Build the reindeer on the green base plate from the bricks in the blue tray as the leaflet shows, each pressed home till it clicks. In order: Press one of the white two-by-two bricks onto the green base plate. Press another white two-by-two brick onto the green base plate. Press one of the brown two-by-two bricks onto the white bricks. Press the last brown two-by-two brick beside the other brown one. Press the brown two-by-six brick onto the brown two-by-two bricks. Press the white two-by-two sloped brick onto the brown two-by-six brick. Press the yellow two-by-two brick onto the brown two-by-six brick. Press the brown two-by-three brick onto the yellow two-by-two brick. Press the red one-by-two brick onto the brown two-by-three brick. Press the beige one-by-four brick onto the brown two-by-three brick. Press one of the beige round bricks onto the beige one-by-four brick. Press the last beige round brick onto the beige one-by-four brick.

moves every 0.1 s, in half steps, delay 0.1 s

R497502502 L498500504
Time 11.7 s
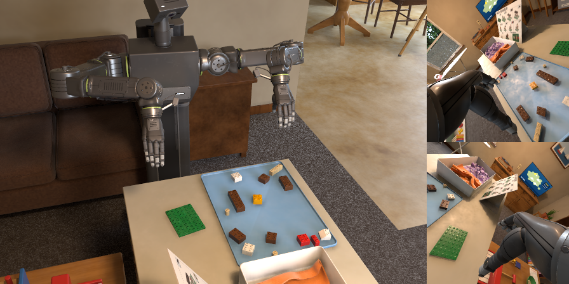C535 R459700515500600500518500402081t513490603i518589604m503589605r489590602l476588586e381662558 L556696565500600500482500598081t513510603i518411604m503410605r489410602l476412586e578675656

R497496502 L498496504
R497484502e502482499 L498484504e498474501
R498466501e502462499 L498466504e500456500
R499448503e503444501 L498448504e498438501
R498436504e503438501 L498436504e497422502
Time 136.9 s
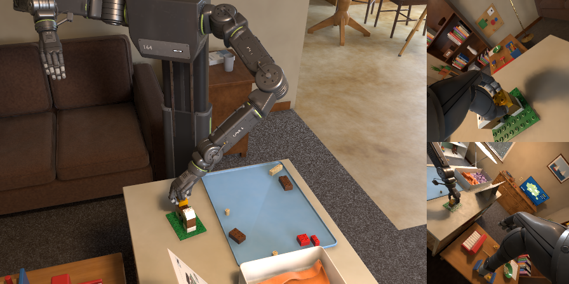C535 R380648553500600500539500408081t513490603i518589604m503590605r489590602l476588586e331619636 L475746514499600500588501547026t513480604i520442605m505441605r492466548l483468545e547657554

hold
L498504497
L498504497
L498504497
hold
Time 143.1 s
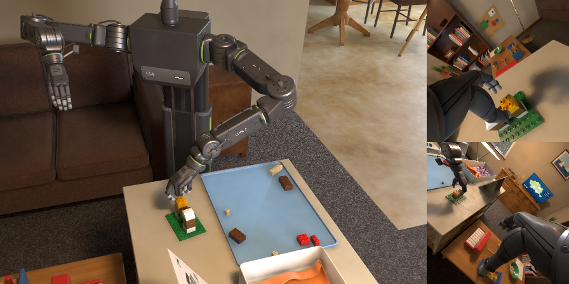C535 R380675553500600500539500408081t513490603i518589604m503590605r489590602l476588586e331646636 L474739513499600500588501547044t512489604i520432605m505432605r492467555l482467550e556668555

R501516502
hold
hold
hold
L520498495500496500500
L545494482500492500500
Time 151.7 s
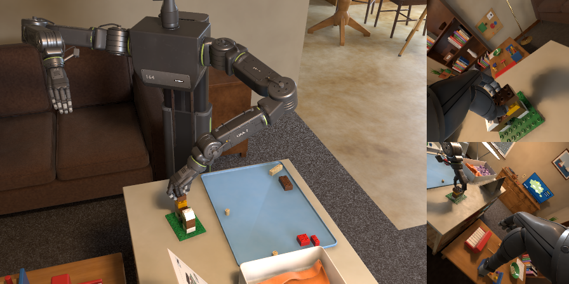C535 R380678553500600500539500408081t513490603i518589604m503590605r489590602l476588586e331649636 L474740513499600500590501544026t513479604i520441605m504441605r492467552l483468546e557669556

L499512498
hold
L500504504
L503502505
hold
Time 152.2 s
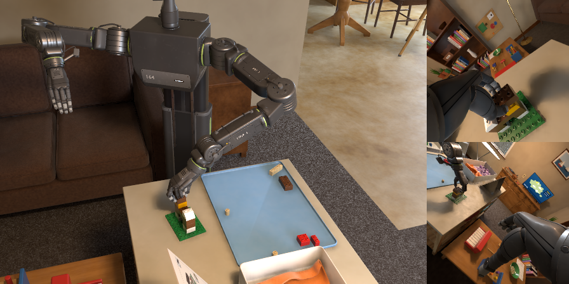C535 R380678553500600500539500408081t513490603i518589604m503590605r489590602l476588586e331649636 L474741512498600500590502544026t513479604i520441605m504441605r492467552l483468546e556670555

L503502505
hold
L503502505
hold
L503502505
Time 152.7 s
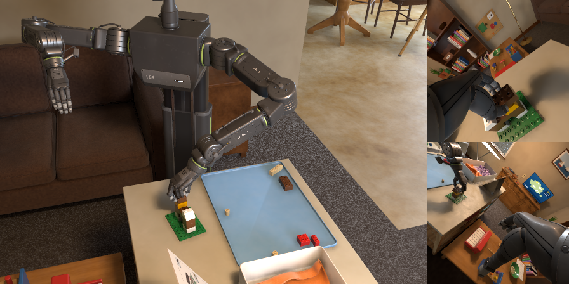C535 R380678553500600500539500408081t513490603i518589604m503590605r489590602l476588586e331649636 L474741513498600500590502544026t513479604i520441605m504441605r492467552l483468546e557670556

hold
L502502503
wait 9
L502502503
hold
hold
hold
L501506502
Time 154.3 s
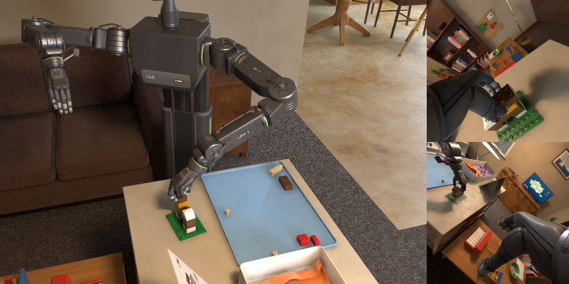C535 R380678553500600500539500408081t513490603i518589604m503590605r489590602l476588586e331649636 L475741513498600500590502544026t513479604i520441605m504441605r492467552l483468546e557670556

L501508502
L502514503
L500520504
L499524503
L501526502
L501524502
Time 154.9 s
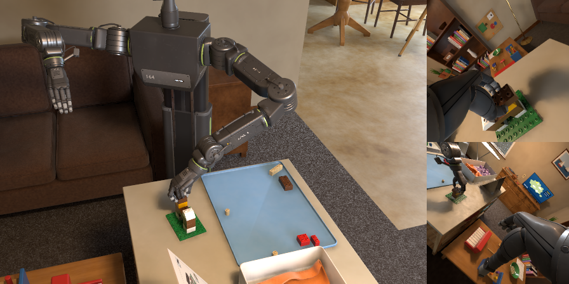C535 R380677553500600499539499408081t513490603i518589604m503590605r489590602l476588586e331649636 L474743513498600500590502545026t513479604i520441605m504441604r492467552l483468546e557671556

L501522502
L501516502e499496498
L501510502e499494498
L502508503e499494498
hold
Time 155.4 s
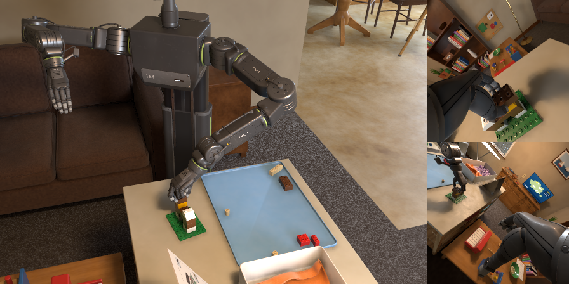C535 R380678553500600500539500408081t513490603i518589604m503590605r489590602l476588586e331649636 L474743513498600500590502544026t513479604i520441605m504441604r492467552l483468546e556671555

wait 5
L501506502t501485496i499507498m500507498
L503504501t500501500i500501500m500501500
L503502501i500499500m500499500
L503498501t500501500i500499500m500499500
L502484503t500501500i500498500m500498500
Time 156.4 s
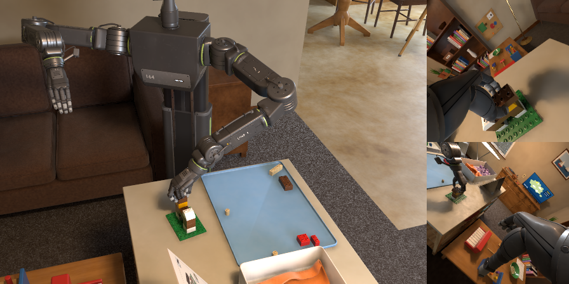C535 R380678553500600500539500408081t513490603i518589604m503590605r489590602l476588586e331649636 L475743513498600500590502544029t513482604i520440605m504440604r492467552l483468546e557670556

L500466504t500502500i500497500m500498500
L500452504t500509500i500492500m500492500r500500501l500500501
L499450503t500508500i500494500m501493501r500500502
L499464503t500505500m501496501l499499503
hold
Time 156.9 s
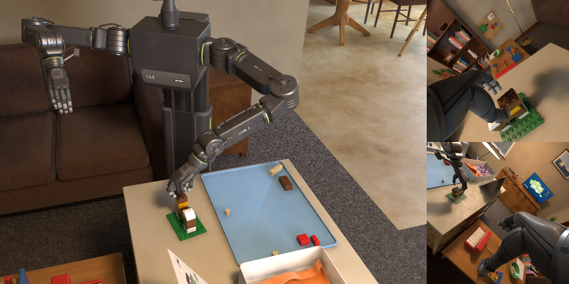C535 R380677553500600500539500408081t513490603i518589604m503590605r489590602l476588586e331649636 L475736513498600500590502544043t513488604i520433605m505433605r492467553l483468547e558668557

Lr499500501
Lr499500501l500500501
hold
Lr500499501
Li500499500
Lt500505501i499494501m499509496
Lt500512501i496486501m499524482
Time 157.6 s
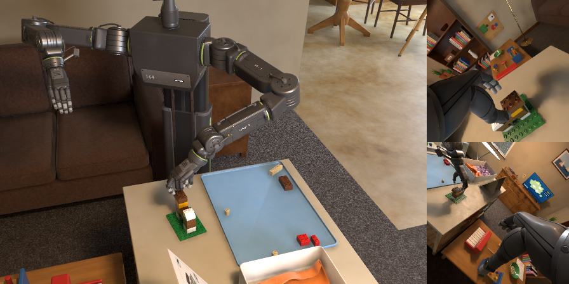C535 R380678553500600500539500408081t513490603i518589604m503590605r489590602l476588586e331649636 L475734513498600500590502544045t513490604i520431605m505433605r492466555l482467550e559667557

Lt500517500i495482499m500529467
Lt500515498i494487497m501520465
Lm501508479
Li498498499
Li500497499m500500496
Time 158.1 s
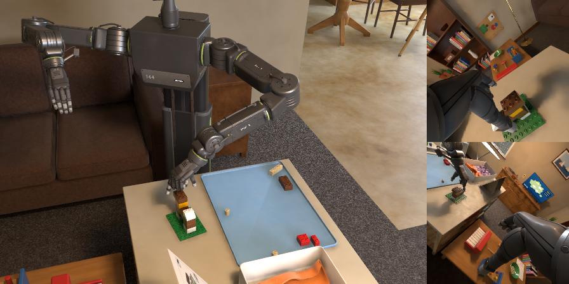C535 R380678553500600500539500408081t513490603i518589604m503590605r489590602l476588586e331649636 L475734513498600500590502544057t513509603i513414605m505464566r492466555l482467550e559667557

Lt500501500
hold
Lm500500499
L509500499500498500500t500490501i500505501
L527498495500490500500t500484501i500511501
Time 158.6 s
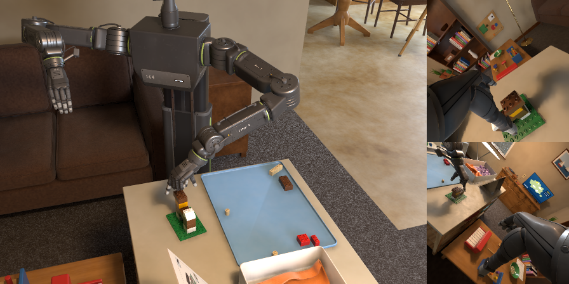C535 R380678553500600500539500408081t513490603i518589604m503590605r489590602l476588586e331649636 L475734513498600500590502544060t513510603i513412604m505464563r492466555l482467550e559667557

L554496488500480500500t500485501i500512501
L580494481500470500500t500488500i500509499
L601496478500462500500t500494500i500508499
L618500475500456500500t500494500i500504500
L627508474500454500500i500505500
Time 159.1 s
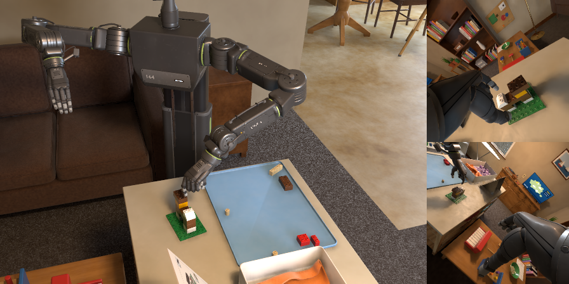C535 R380678553500600500539500408081t513490603i518589604m503590605r489590602l476588586e331649636 L488733510498600500580502560032t513491604i513429605m505464563r492466555l482467550e565666563

L630516475499452498500t500497500i500504500
L630524475501452497500t501488498i501514498m500500498r500500499l501499499
L629526473501452497500t500501500i500501500m500499500r500500501l500500501
L628526471501452497500t500502500m500500501r500500501l500500501
L625524470499452498500m500500501
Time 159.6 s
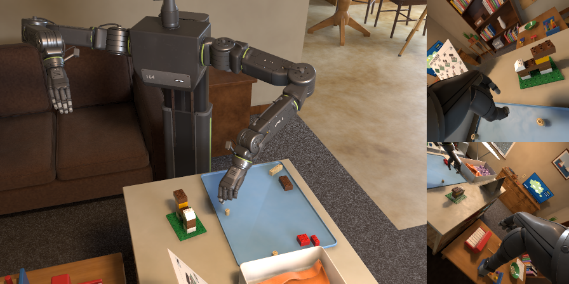C535 R380678553500600500539500408081t513490603i518589604m503590605r489590602l476588586e331649636 L515736504498600500556501583022t513484604i513437605m505463562r492466555l482467550e574665575

L623524472499452498500
L619524472499452498500
L617524473499452498500
L615522474501452497500e505494504
L614522475501452497500
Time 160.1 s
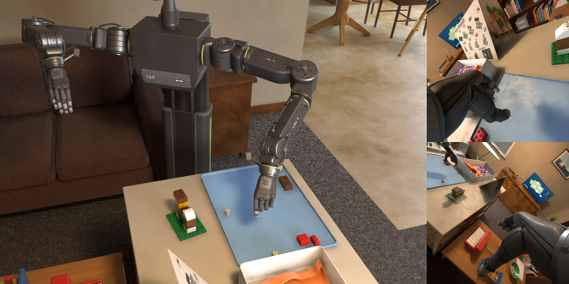C535 R380678553500600500539500408081t513490603i518589604m503590605r489590602l476588586e331649636 L540741497499600499524501597026t513487604i513434605m505463563r492466556l482467550e577665580

L615522474499452498500
L618524475499452498500
L623528472499452498500
L623530472501454497500
L619534472501458497500
